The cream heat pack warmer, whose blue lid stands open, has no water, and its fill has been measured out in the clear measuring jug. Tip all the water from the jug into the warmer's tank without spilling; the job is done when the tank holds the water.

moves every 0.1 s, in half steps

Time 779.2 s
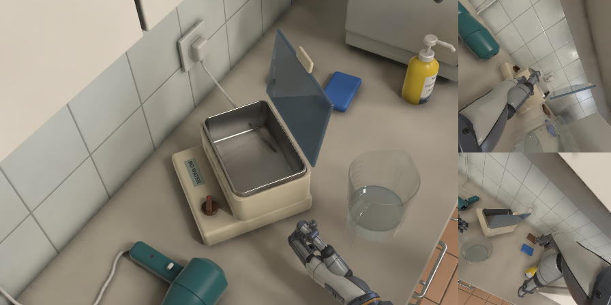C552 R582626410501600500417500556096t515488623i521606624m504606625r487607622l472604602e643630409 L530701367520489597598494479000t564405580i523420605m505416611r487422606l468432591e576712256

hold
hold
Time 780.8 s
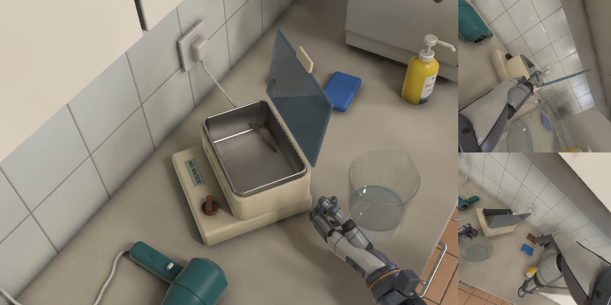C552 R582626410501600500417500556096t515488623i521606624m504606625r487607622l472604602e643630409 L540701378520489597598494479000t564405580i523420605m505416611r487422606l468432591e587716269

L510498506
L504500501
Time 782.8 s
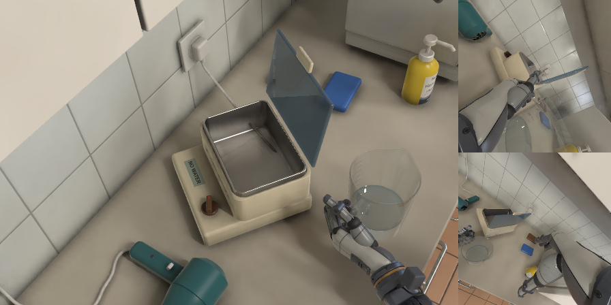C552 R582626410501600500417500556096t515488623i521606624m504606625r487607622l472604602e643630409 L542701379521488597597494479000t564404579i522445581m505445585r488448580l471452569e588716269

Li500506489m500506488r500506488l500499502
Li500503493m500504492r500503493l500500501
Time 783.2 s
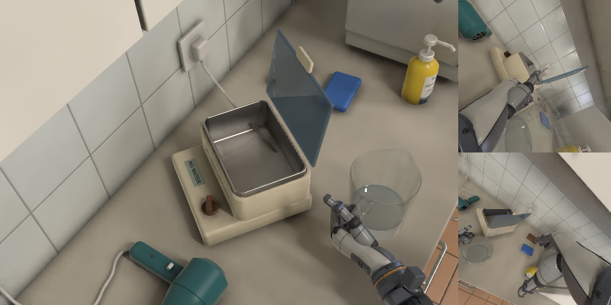C552 R582626410501600500417500556096t515488623i521606624m504606625r487607622l472604602e643630409 L542701380521489597597494479000t564404579i522450571m505451574r488453570l471453567e588716269

Li500500499m500500499
Lt497499500i499500499m500500499r500500499l500500499
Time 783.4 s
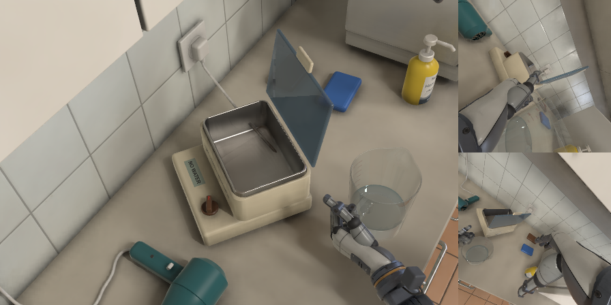C552 R582626410501600500417500556096t515488623i521606624m504606625r487607622l472604602e643630409 L542701379520488597597494479000t563404579i523450571m505450574r488452570l471452567e588716269

Lt495498499i500500498m500500498r500500499l500500499
Lr500500499
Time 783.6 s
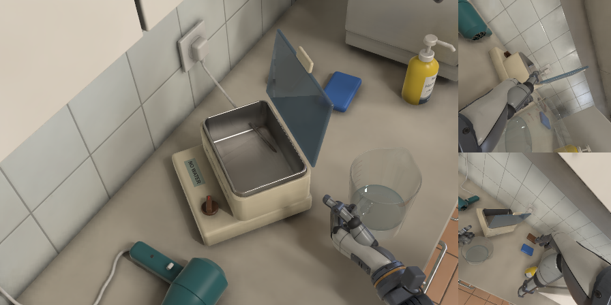C552 R582626410501600500417500556096t515488623i521606624m504606625r487607622l472604602e643630409 L542701379520489597598494479000t560403579i522450571m505450573r488452569l471452566e588716269

Ll500500499
Lm500500498r500500499
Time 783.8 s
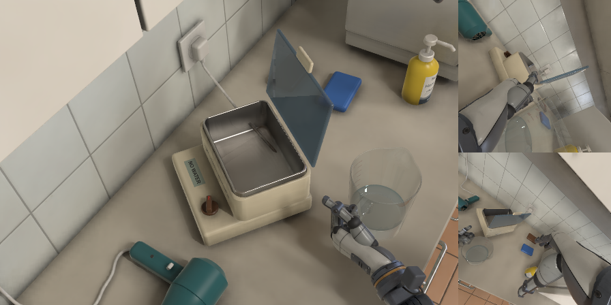C552 R582626410501600500417500556096t515488623i521606624m504606625r487607622l472604602e643630409 L542701380520489597598494479000t558402578i523450570m505450572r488452569l471452566e588716270

L500494500m500500499
L500484500m500500499
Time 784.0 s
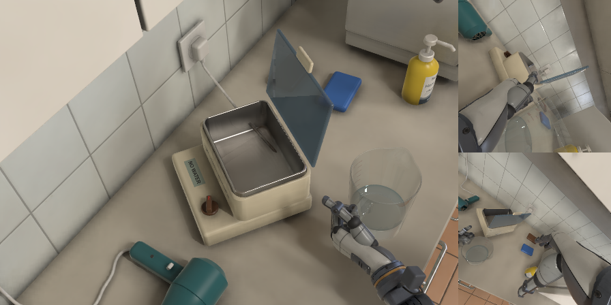C552 R582626410501600500417500556096t515488623i521606624m504606625r487607622l472604602e643630409 L542701380520489597597494479000t558402578i523450570m505450571r488452568l471452565e588716270

L497470497i500500499m500500499r500500499
L494456493t498499500i500500498m500500498r500500498l500500499
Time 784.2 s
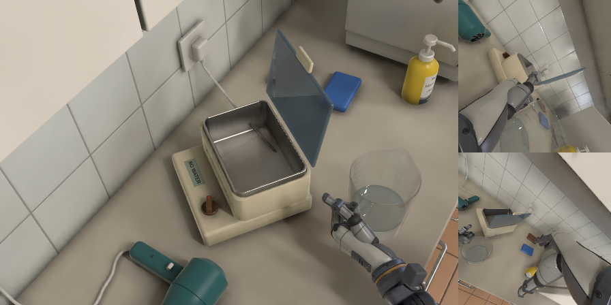C552 R582626410501600500417500556096t515488623i521606624m504606625r487607622l472604602e643630409 L542699380520489597597493479000t558402578i523451570m505450571r488452568l471452565e589716270

L480448486500496500500t497498500i500500499m500500499r500500499
L459448473502492501500e483500500
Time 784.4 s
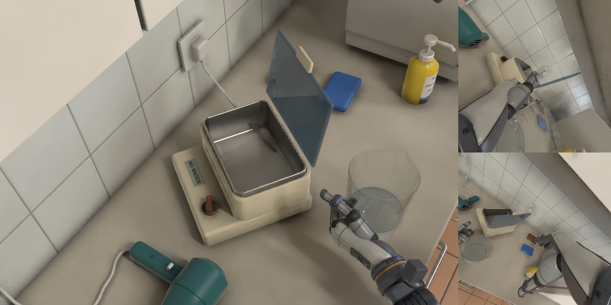C552 R582626410501600500417500556096t515488623i521606624m504606625r487607622l472604602e643630409 L540693378519489598598494480000t557401578i523451570m505450569r488452567l471452564e589716271

L442450462499490504500t498499500i500500499m500500499r500500499
L433450456493488506500
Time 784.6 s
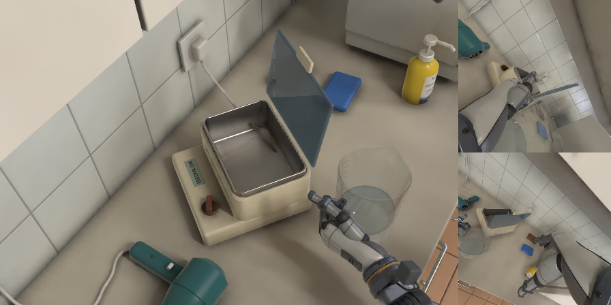C552 R582626410501600500417500556096t515488623i521606624m504606625r487607622l472604602e643630409 L535689375517489598598494483000t555400578i523451570m505450569r488452567l471452564e585716270

L429446457488486508500i500500498m500500498l500500499
L428446459484486513500m500500498r500500499e435482485
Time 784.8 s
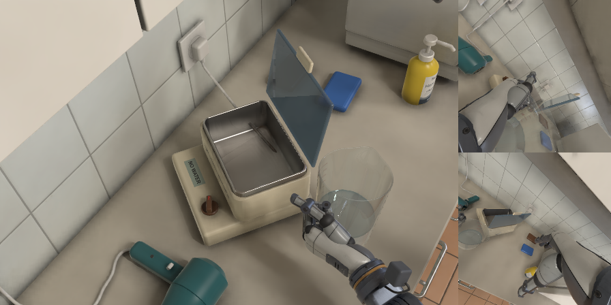C552 R582626410501600500417500556096t515488623i521606624m504606625r487607622l472604602e643630409 L527683370512493599599497488000t555400578i522452570m505450568r488452566l471452564e581715270

L428446465481488516500
L425444473478486517500i500499496m500500497r500500497l500500499
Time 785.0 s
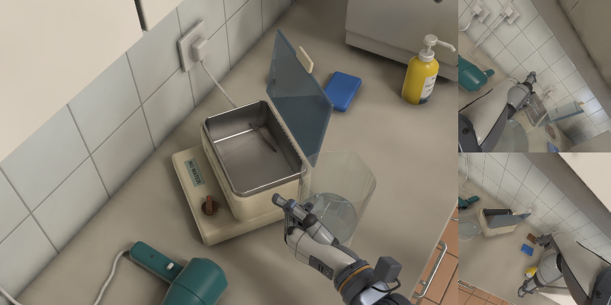C552 R582626410501600500417500556096t515488623i521606624m504606625r487607622l472604602e643630409 L517677365506503600600503494000t555400578i522452570m505450567r488452565l471452563e572712267

L425444483476486518500m500500497
L423448493473486519500i500500496m500500497r500500497l500500499
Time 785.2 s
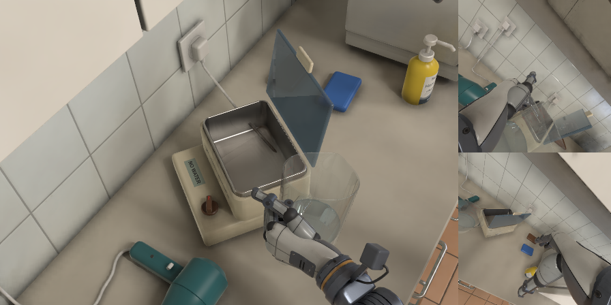C552 R582626410501600500417500556096t515488623i521606624m504606625r487607622l472604602e643630409 L511672364502510600600508497000t555400578i522452568m505450565r488452564l471452563e564708268

L424454509474488518500m500499497r500500498l500500499
L425456526476490518500i500500497r500500498l500500499
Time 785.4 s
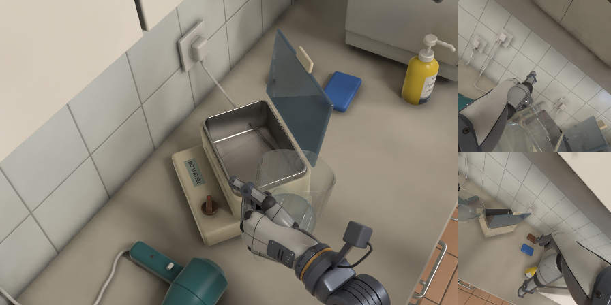C552 R582626410501600500417500556096t515488623i521606624m504606625r487607622l472604602e643630409 L500666364495522597598517501000t555400578i522453567m505450564r488452562l471452562e556702271

L428460540476490516500m500499497r500500498l500500499
L430468548477490515500i501500497r500500498l500500499e450438551
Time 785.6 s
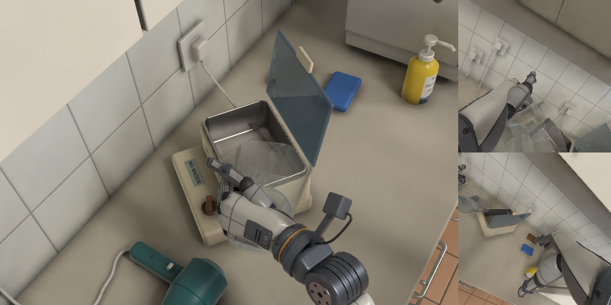C552 R582626410501600500417500556096t515488623i521606624m504606625r487607622l472604602e643630409 L491663368490530595597524503000t555400578i522453566m505451563r488453561l471452561e550696277

L436478548480492513500m500499497r500500498l500500499
L444486543484492513500t501501500i500500497m500499497r500499498l500500499
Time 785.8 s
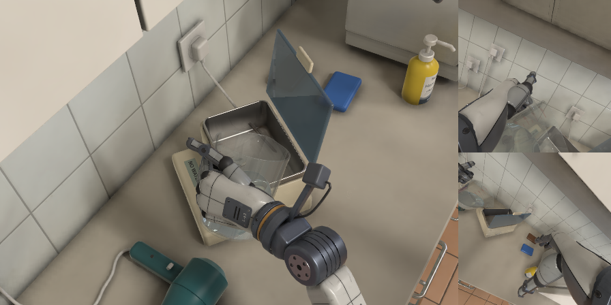C552 R582626410501600500417500556096t515488623i521606624m504606625r487607622l472604602e643630409 L484660373486537592596529503000t555400578i523454565m505451563r488453560l471452561e545689282

L460490536487494510500t504502501i500500497m500499497r500499497l500500499
L475494525491496507500t506503501m500499497
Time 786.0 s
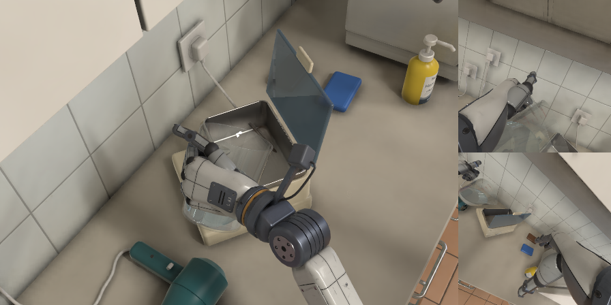C552 R582626410501600500417500556096t515488623i521606624m504606625r487607622l472604602e643630409 L479660377482540590594533504000t556401578i522454565m505451562r488453559l471452560e543685286

L488496515494498504500t508504501i500500497m500499497l500500499
Lm500499497r500499497
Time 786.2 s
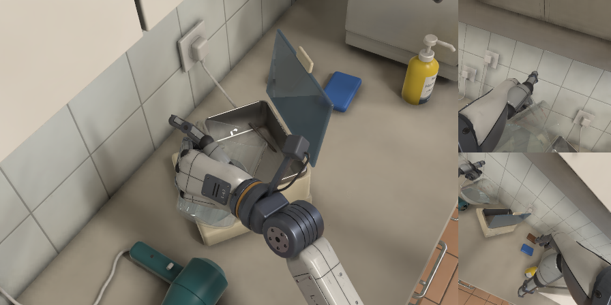C552 R582626410501600500417500556096t515488623i521606624m504606625r487607622l472604602e643630409 L477659379481542589594535504000t559402579i522454564m505452561r488453559l471452560e543683288

Lt504502501i500500497m500499497l500500499
Lm500499497
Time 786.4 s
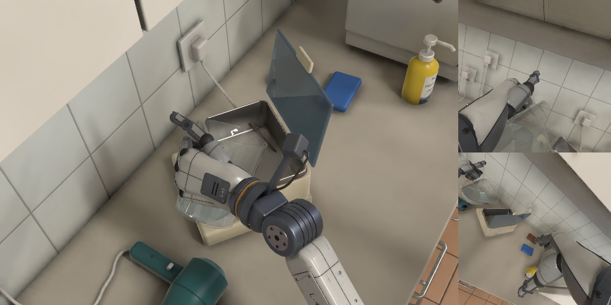C552 R582626410501600500417500556096t515488623i521606624m504606625r487607622l472604602e643630409 L477659379480542588593535504000t563404579i522455563m505452561r488454558l471452559e543683288

Li501500497m500499497r499499497l500500499
L502498501496502499500
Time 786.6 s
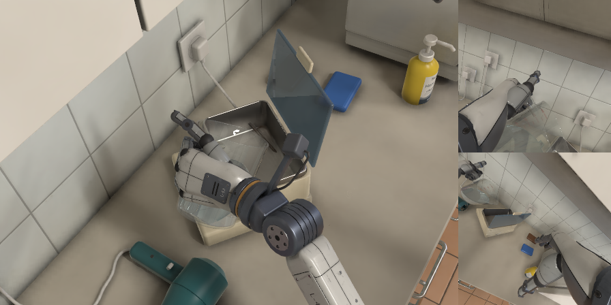C552 R582626410501600500417500556096t515488623i521606624m504606625r487607622l472604602e643630409 L477659379480542589593535504000t565405580i522455563m505452560r488454557l471452559e543683288

L502500501494504498500m500499497l500500499
L504502501489508496500i500499497r500499497
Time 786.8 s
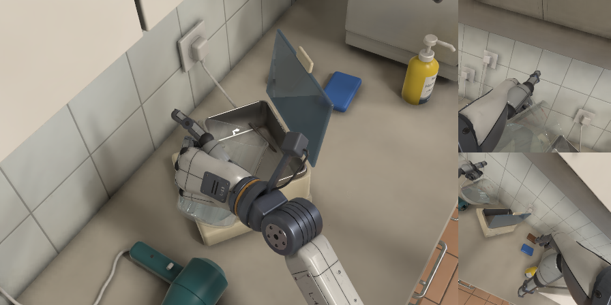C552 R582626410501600500417500556096t515488623i521606624m504606625r487607622l472604602e643630409 L477659379481543588594535503000t565405580i522455563m505452560r487454557l471452558e542682288

L509506506484512496500m500499497l500500499
L510506508480508501500
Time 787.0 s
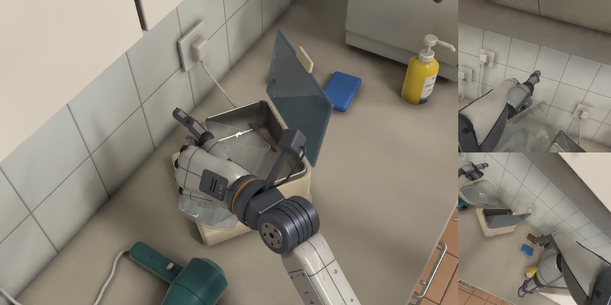C552 R582626410501600500417500556096t515488623i521606624m504606625r487607622l472604602e643630409 L478661380486549586594534496000t565405580i522455562m505453560r487455556l471452558e541680287

L511508511478504506500m500499497r500499497
L510506513479502509500l500500499
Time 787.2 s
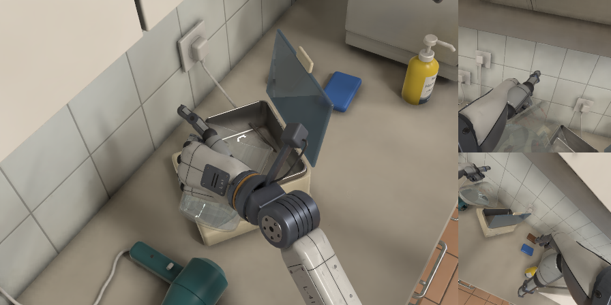C552 R582626410501600500417500556096t515488623i521606624m504606625r487607622l472604602e643630409 L479662381487554583594535493000t565405580i522455562m505453560r488455556l471452557e540678288

L506504511481500510500
L505500509484500509500i501499497m500499497
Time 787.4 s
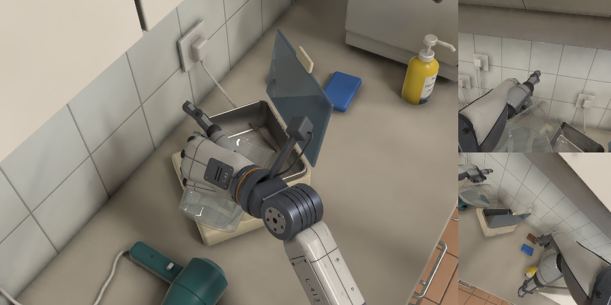C552 R582626410501600500417501556096t515488623i521606624m504606625r487607622l472604602e643630409 L480663382484560578592538489000t565405580i522455562m505453560r488455556l471452557e540677289

L507500509484500507500l500500499
L507502509484500507500
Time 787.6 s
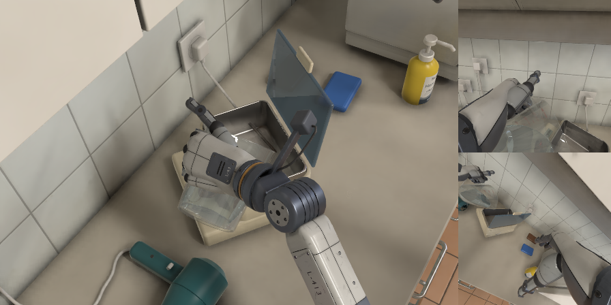C552 R582626410501600500417501556096t515488623i521606624m504606625r487607622l472604602e643630409 L480663383483563576591540488000t565405580i522455562m505453559r488455556l471452557e540676290

L507504509484500509500m500499497
L507502509486500507500
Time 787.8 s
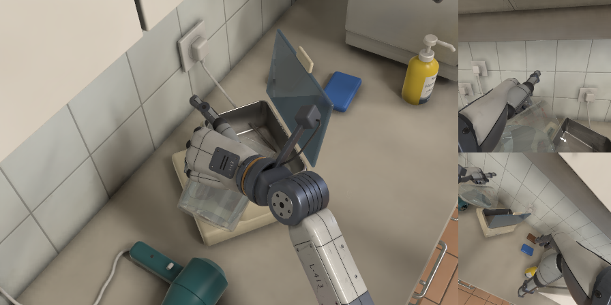C552 R582626410501600500417500556096t515488623i521606624m504606625r487607622l472604602e643630409 L481664384481566572590542485000t565405580i522455562m505453559r488455556l471452556e540675291

L509502510486500507500
L509500510484500507500l500500499
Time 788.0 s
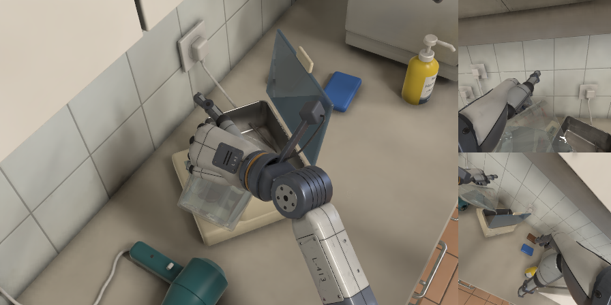C552 R582626410501600500417500556096t515488623i521606624m504606625r487607622l472604602e643630409 L481665385479569569588544483000t565405580i522455562m505453559r488455556l471452556e540674292

L508500512484500507500
L506500511486500509500
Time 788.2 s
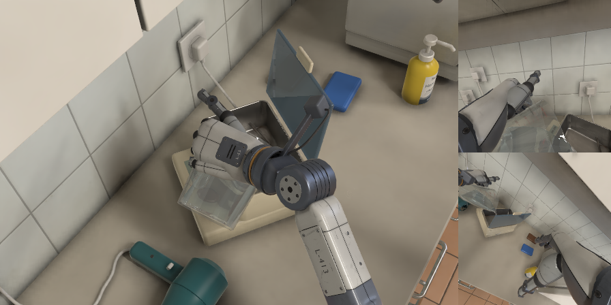C552 R582626410501600500417500556096t515488623i521606624m504606625r487607622l472604602e643630409 L482665386476573564587545480000t565405580i522455562m505453559r488455556l471452556e540673294

L508500512484500509500
L510498513484500507500
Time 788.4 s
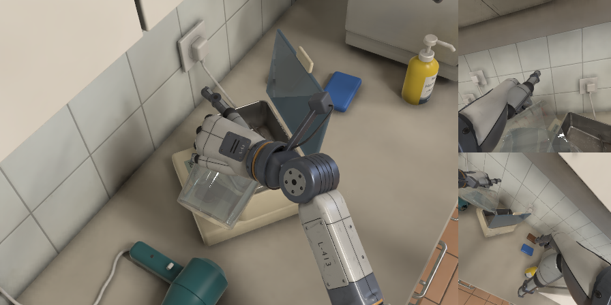C552 R582626410501600500417501556096t515488623i521606624m504606625r487607622l472604602e643630409 L483666388474576560585547478000t565405580i522455562m505453559r488455556l471453556e540672296

L510498513484500507500
L509498514484500509500
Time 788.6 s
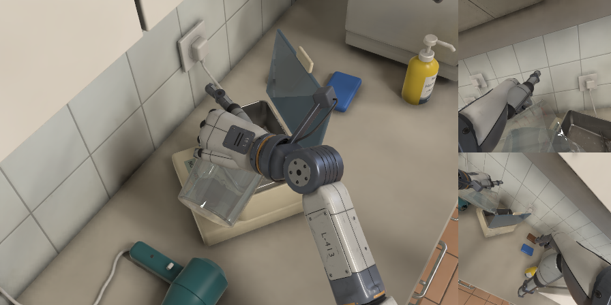C552 R582626410501600500417500556096t515488623i521606624m504606625r487607622l472604602e643630409 L484666389472578556584548475000t565405580i522455562m505453559r488455556l471453556e541670297

L507492514486500509500
L508492512484500507500m500499497
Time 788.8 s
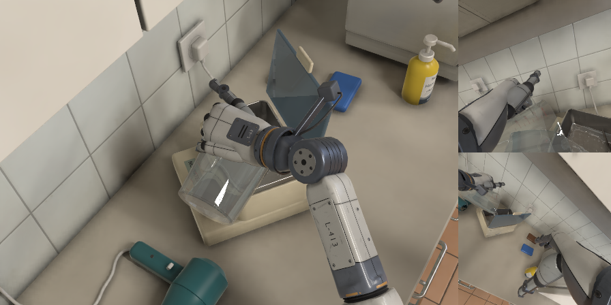C552 R582626410501600500417500556096t515488623i521606624m504606625r487607622l472604602e643630409 L485666390469580552582550473000t565405580i522455562m505453559r488455556l471453556e541669299

L509492514484500507500
L509492514484500509500
